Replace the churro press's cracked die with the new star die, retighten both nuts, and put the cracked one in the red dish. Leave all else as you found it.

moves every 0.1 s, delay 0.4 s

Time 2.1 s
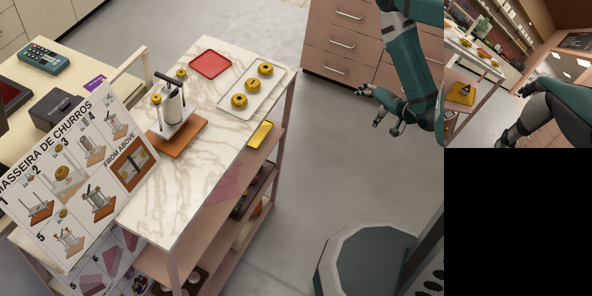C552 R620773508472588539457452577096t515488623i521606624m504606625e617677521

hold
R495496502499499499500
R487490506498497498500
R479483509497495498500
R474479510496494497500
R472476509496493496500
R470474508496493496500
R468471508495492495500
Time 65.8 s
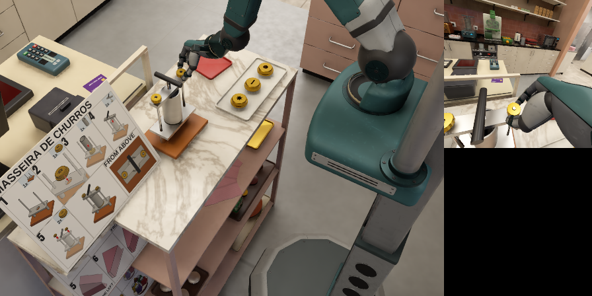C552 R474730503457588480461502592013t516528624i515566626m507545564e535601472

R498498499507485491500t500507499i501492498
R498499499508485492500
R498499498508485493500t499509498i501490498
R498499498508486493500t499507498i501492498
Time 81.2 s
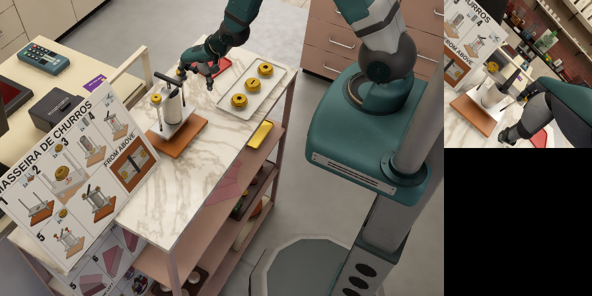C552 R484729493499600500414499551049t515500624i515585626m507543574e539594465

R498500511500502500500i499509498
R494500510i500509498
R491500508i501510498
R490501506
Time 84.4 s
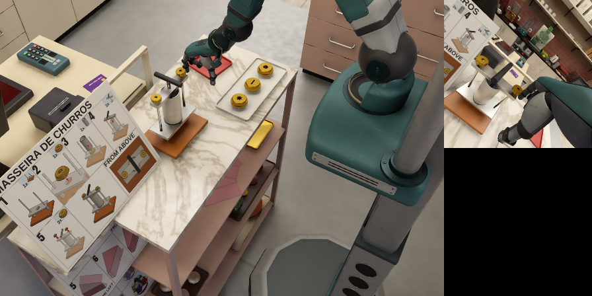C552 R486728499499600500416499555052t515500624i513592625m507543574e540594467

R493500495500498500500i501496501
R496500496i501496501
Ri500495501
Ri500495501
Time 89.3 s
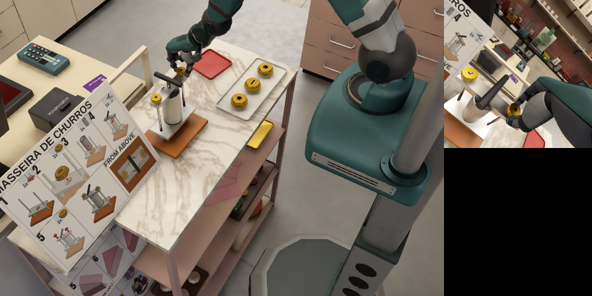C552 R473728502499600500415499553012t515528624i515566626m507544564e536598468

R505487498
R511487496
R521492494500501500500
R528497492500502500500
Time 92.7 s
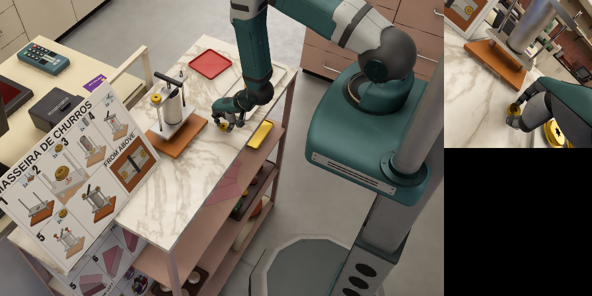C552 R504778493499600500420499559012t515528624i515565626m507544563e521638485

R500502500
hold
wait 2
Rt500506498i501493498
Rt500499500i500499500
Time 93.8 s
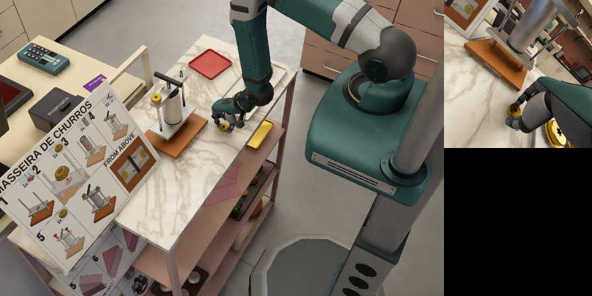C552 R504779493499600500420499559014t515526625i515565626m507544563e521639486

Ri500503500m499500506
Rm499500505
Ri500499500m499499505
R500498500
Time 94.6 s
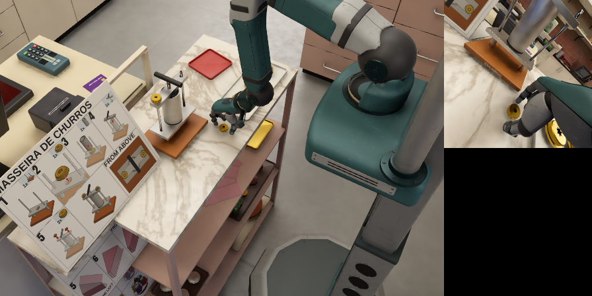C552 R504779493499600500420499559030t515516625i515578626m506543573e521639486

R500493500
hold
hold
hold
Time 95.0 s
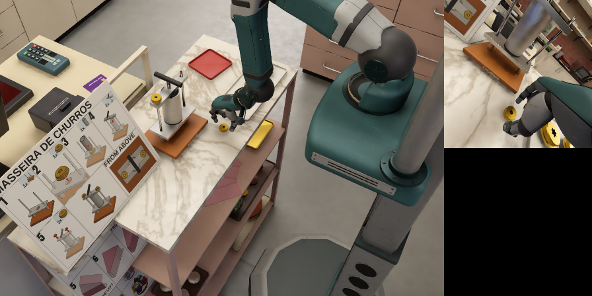C552 R504775493499600500420499559029t515516625i515578626m506543574e521635485

hold
R499489497500499500500
R498478495
R496470492500498500500
R495468491500497500500
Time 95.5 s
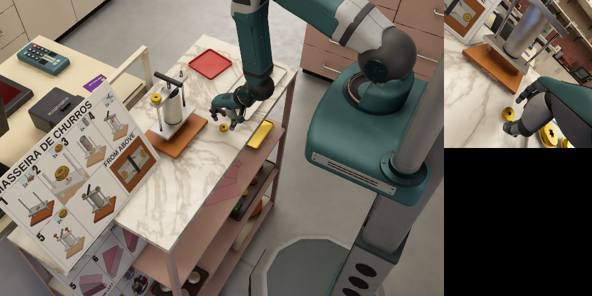C552 R504774493499600500420499559029t515516625i515578626m506543574e522633485

R494465490500497500500
R494463488500496500500
R493459485500495500500
R492456483499495500500
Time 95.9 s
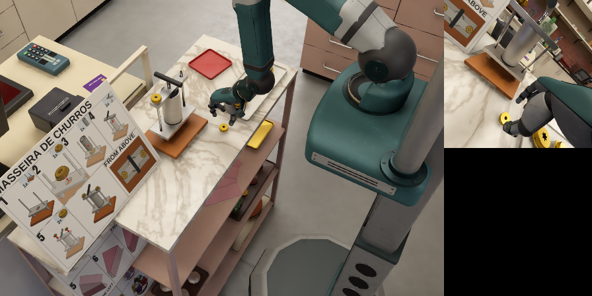C552 R503765491499600500418499558029t515516625i515578626m506543574e523626482

R488453481499495500500
R483451480498495500500
R479453479498495500500
R477457479497496500500
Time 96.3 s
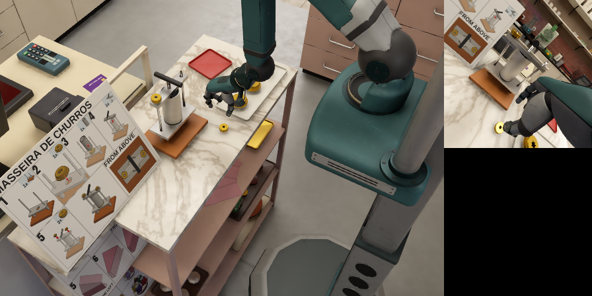C552 R500749486499600501415499553029t515516625i515578626m506543574e528610474

R475464480497497501500
R471470483496498501500
R463478488495501501500
R455484494493504502500
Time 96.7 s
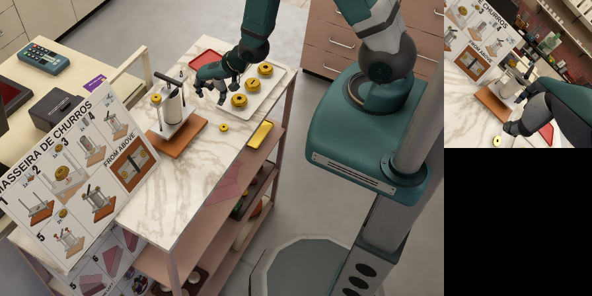C552 R493730478499600498411500547029t515516625i515577626m506543574e538593461

R454491500493507503500
R458497506493509503500
R465505509494509503500
R471513510495508503500
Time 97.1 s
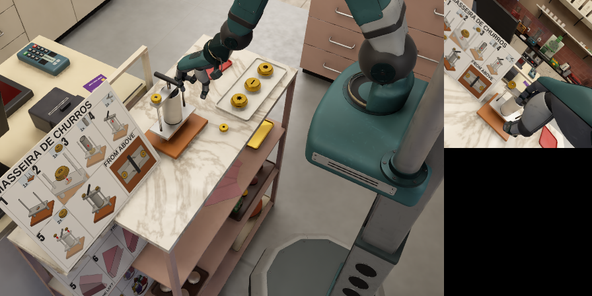C552 R480718472498600492411501546029t515516625i515577626m506543574e545586453

R476518510496507503500
R480519510497506502500
R488513506498504502500
hold
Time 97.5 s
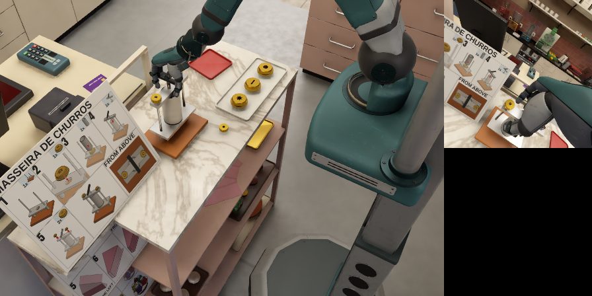C552 R464718474493598483417503556029t515516625i515578626m506543574e539590454

hold
hold
R500500501
hold
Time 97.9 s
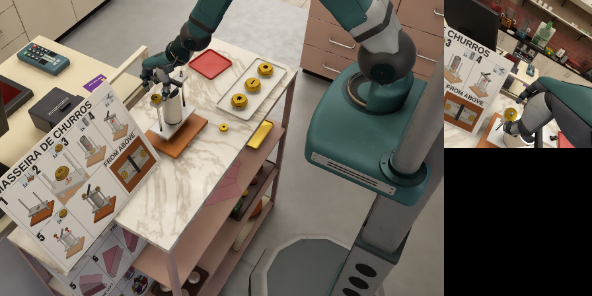C552 R457724477489597480421504561029t515516625i515577626m506543574e531598457

hold
hold
R500503500t500501500
R500507500i500498500
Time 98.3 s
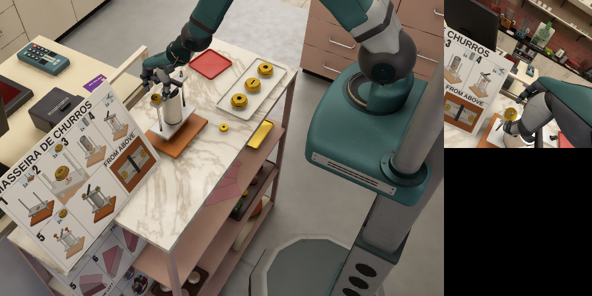C552 R457724477488597480421503561029t515516625i515577626m506543574e531598457

R500509500t500502500
R500509500t500501500
R501509500t500502500
R501508500
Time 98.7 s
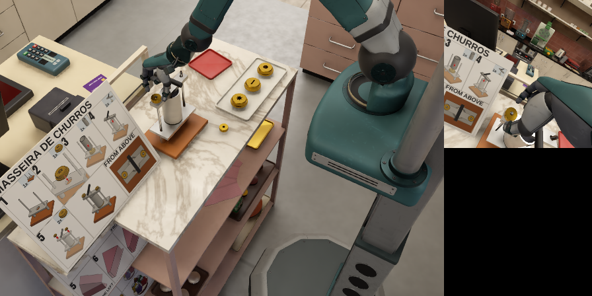C552 R457725477489597480421503561029t515516625i515577626m506543574e531598457

R500505500
hold
hold
Rt500505500i500494500
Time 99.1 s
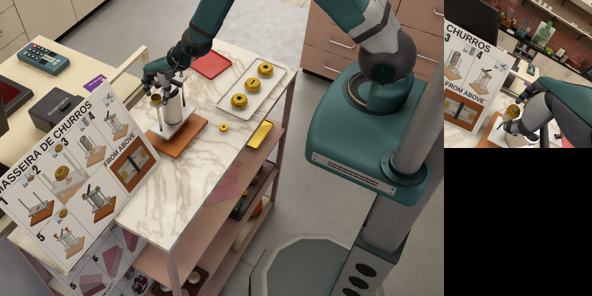C552 R457729477489597480421503561027t515518625i515576626m506543574e529600458

hold
Rt500505500i500493500
Rt500505500i500493500
Rt500505500i500493500
Rt500505500i500493500
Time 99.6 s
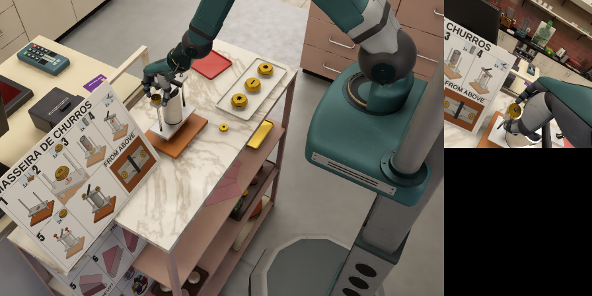C552 R457730477488597480421503561025t515519625i515575626m506543574e528601458

Rt500502500i500498499
Rt501510497i502488496m500501499
Rt501520494i503479493m500500497
Rt502527490i504472489
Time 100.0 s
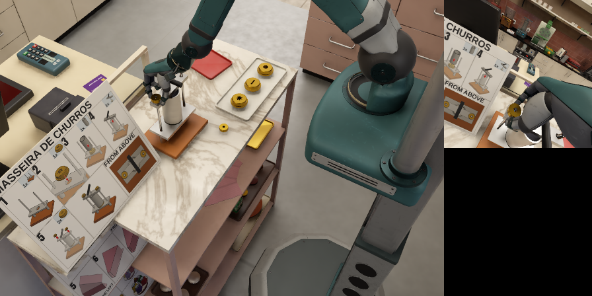C552 R457730477488597480421503561015t515525625i515568626m506543574e528601458

Rt502525491m500500497
Ri505473490m500500497
Rt501525491m500500497
Rm500500497
hold
Rm500500497
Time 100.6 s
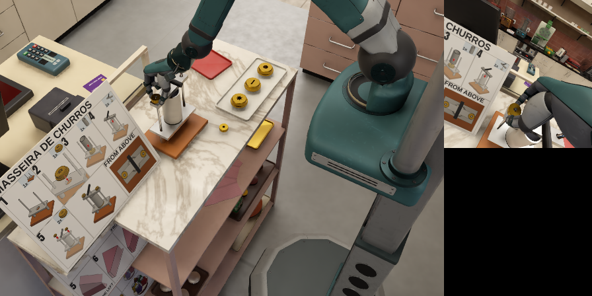C552 R457730477488597480421503562012t516528624i515565625m506543571e528601458

hold
R499499498m500500497
R498499497
hold
Rm500501498
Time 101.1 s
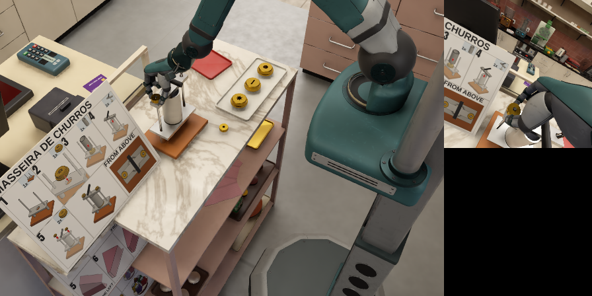C552 R457730478488597480421503562012t518527624i518565626m506544567e528601458

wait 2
R499499498502497498500
R499499497504493497500
R498499497505491496500
R499499498506489496500
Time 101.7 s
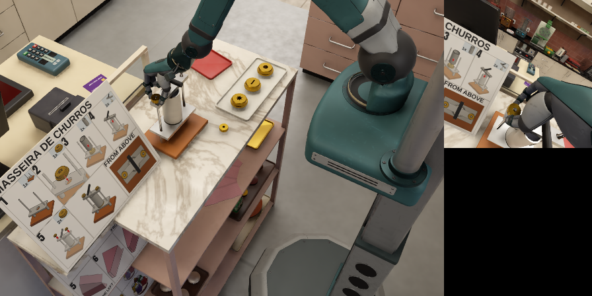C552 R457730477488597480421503562012t517527624i518565626m506544563e528601458

R500499499507488496500
R500499500508487496500
R500499499509485495500
R500499498509484496500
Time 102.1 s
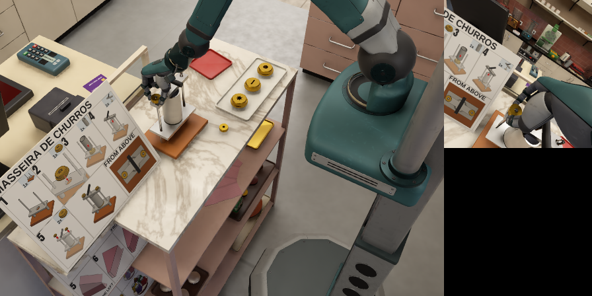C552 R457730477494599484416504554011t516528624i519564626m506545563e528601458

R500499498510483496500
R500499498510483497500
R501499498511483497500
R501500497511483498500
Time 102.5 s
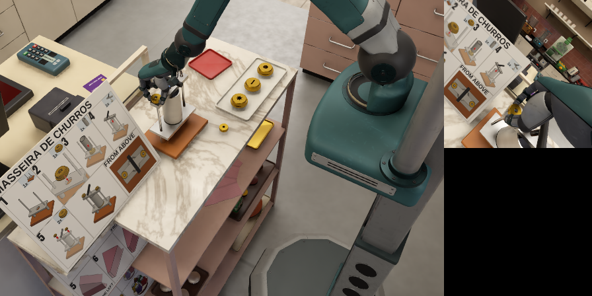C552 R457730477502600496407503537012t519527624i518564626m506545563e528601457

R501500496511483498500
R501500495511484499500
R501500496511485500500
R502500497511485500500
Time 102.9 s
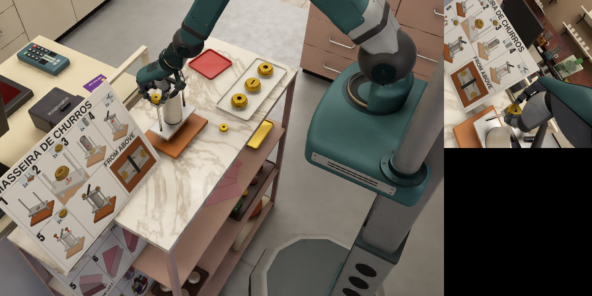C552 R457730477505599511401503515011t520528624i518564626m506545563e527601456

R502500497510487500500t494524491
R501501496509488501500
R501501496508489501500t492522492
R502501496508490501500
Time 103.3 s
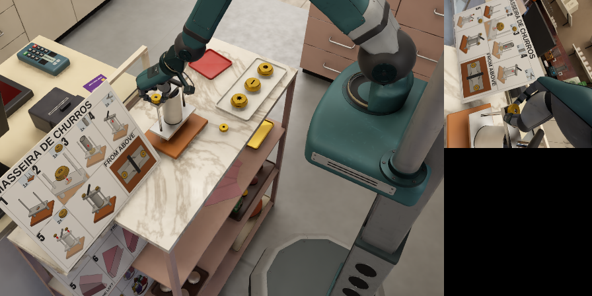C552 R457730477501596527400503494011t522529624i517565626m506545563e527601455

R501501497507492501500t491522492
R501501497506493501500
hold
Rt490522492i503472488
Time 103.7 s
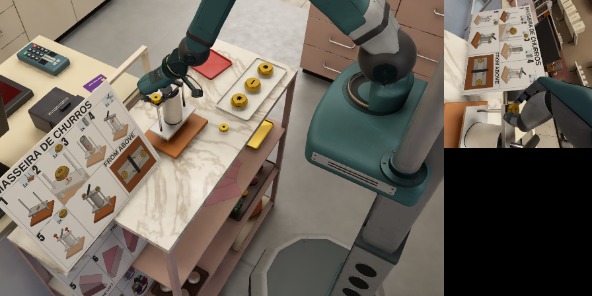C552 R457729477495592539402503479010t523530623i517565626m506545563e527601454

hold
hold
Rt494516495i504478492
R500500499t498505499i502492498
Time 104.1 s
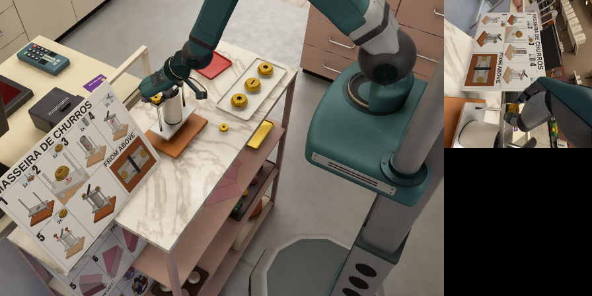C552 R457729477490589544404503472010t523530623i517566626m506545563e527601454

Rt500499500i500501500
Rt500497500i500503500
Rt500495500i500504500
Rt496488500i500510499m500499505
Rt495490500i501508499m500499506
Rt495494501i501504500m500501507
Rt496499501m500500506
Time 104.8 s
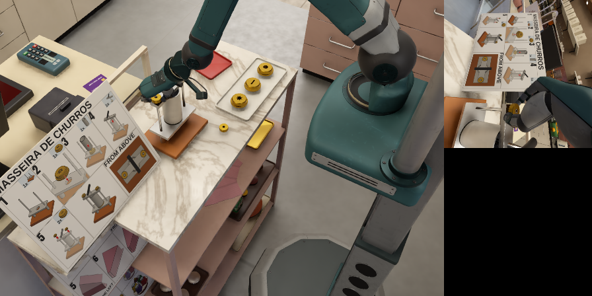C552 R457730476491589544404504472013t522528624i515568626m506545563e527601454

Ri500499500m500500505
Rm500499504
R500500500498502500500
R499500501496505499500
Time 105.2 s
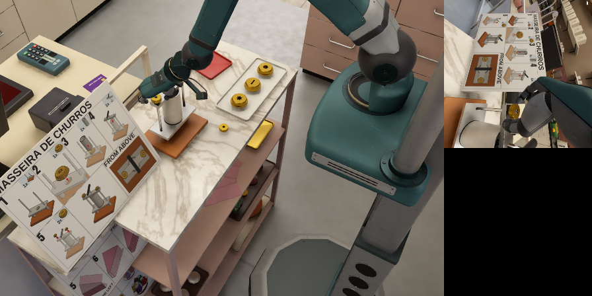C552 R457730476490589544404504472027t518518624i515577625m506544568e527601454

R499499501494507499500
R499499501493508498500
R499499501492509498500
R499499502491511499500
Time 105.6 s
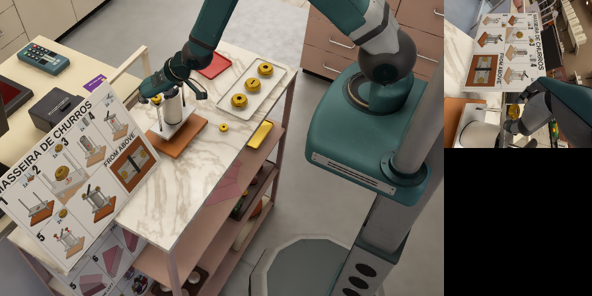C552 R457730476491590543404503473026t516518625i515576625m506543574e527601454

R499499502491512499500
R499499502490513499500
R500500502490514500500
R500500503489515500500
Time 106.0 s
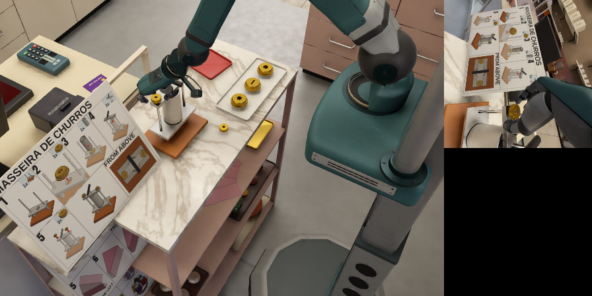C552 R457730476497594535402504483026t515518625i515576625m506543574e527601454

R500500503489516501500
R500500503489516501500
R501500502489517502500
R501500502489517503500
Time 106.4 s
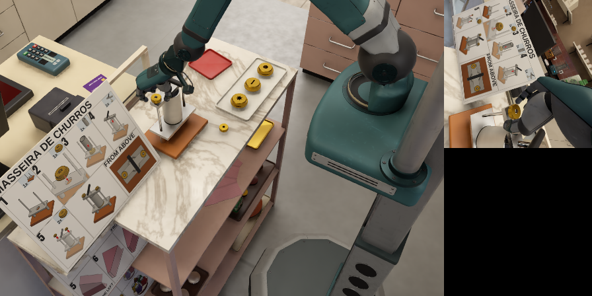C552 R457730476503598522400503501026t515518625i515576625m506543574e527601455

R501500502490516503500
R501500502491516504500
R501500502491515504500
R501500502492514504500
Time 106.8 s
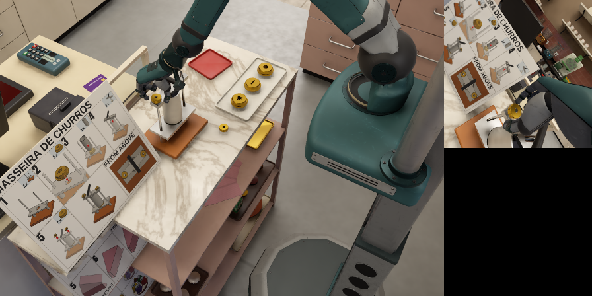C552 R457730477505600505403504523026t515518625i515576625m506543574e527601456

R502500502493512504500
R502500502494511504500
R502500501494510504500
R501500501495508503500
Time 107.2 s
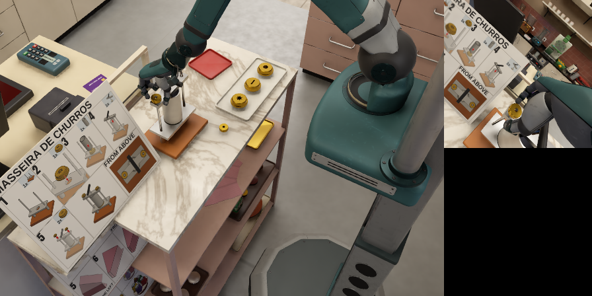C552 R457730477499600491410503544026t515518625i515576625m506543574e528601457

R501500501497505502500
hold
R500500500
Rt500505500i500495500
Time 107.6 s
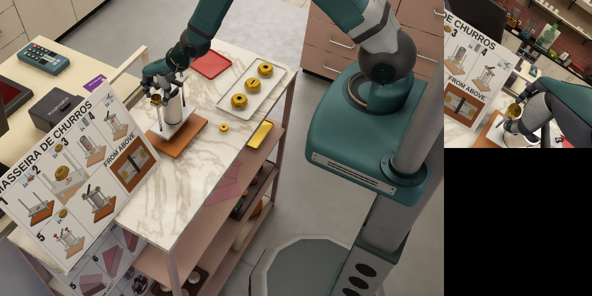C552 R457730477491598482419503558026t515518625i515576625m506543574e528601458

hold
Rt500505500
Rt500505500i500495500
Rt500505500
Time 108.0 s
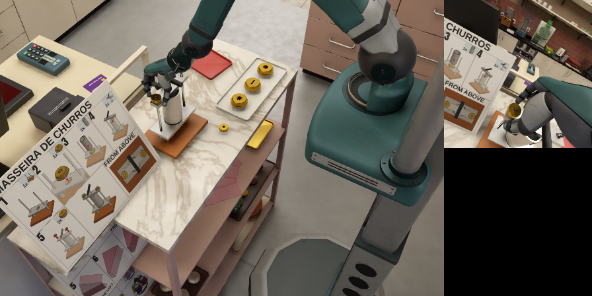C552 R457730477489597480421504562026t515519625i515576625m506543574e528601458

Rt499505500i499495500
Rt499505500i499498500
Rt500501500i500499500
Rt501510497i502490497m500500499
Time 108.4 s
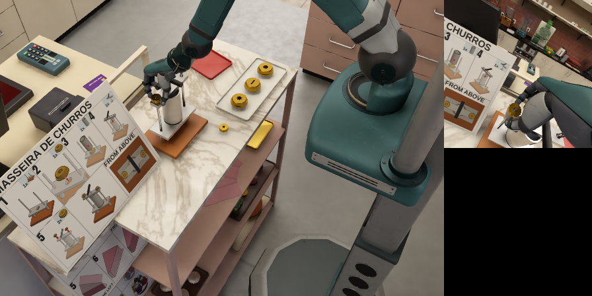C552 R457730477489597480421504562017t516525625i516570625m506543574e528601458

Rt502519494i503480494m500500497
Rt503526490i504474490
Rt502525491m500500497
Rm500500497
Ri503475491m500500497
Rm500500497
hold
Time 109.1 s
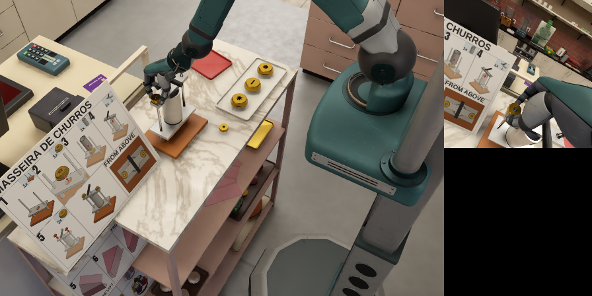C552 R457730477489597480421504562010t516529624i516566625m506543571e528601458

Rm500500497
R501500501
Rm500500497
hold
hold
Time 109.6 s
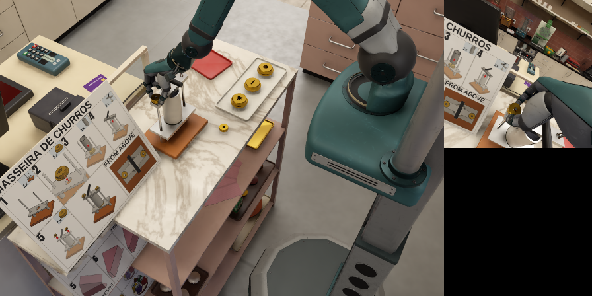C552 R457730477489597480421504562010t516529624i515566625m506543567e528601458

R500500501502497499500m500501499
R500500500504494497500
R500500500505491496500
R499499500506489496500t500525490m500501499
R499499499507488496500
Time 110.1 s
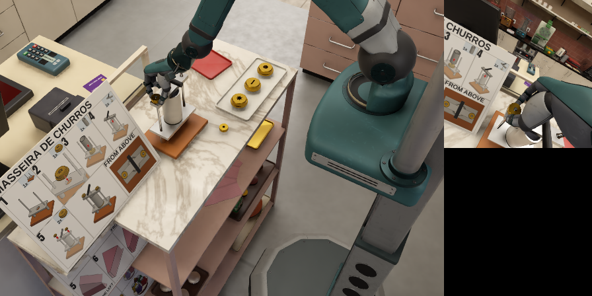C552 R457730477489597480421503561010t516529624i515566625m506543564e528601458

R499499499508486496500
R499500498509485495500t496525491
R498500498509484496500
R499500497510483496500
